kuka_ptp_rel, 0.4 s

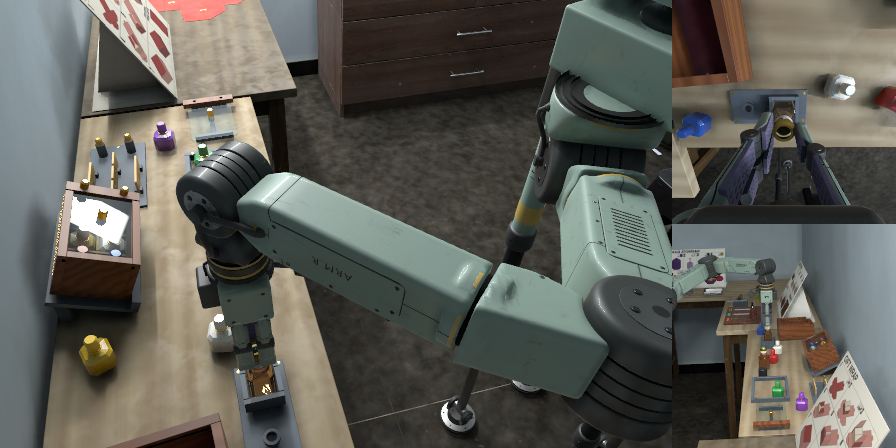R joints -48 102 82 109 76 94 134, 682 -67 121, 0 0 -100, -29 -96 0, 25. Torso joints 618. Camera 804 322 699, -38 -62 -69, -85 52 0

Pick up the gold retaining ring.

PTP_REL {A1 0.08, A2 -0.13, A3 0.20, A4 0.18, A5 0.18, A6 -0.18, A7 -0.20}
GRIP(0.3)
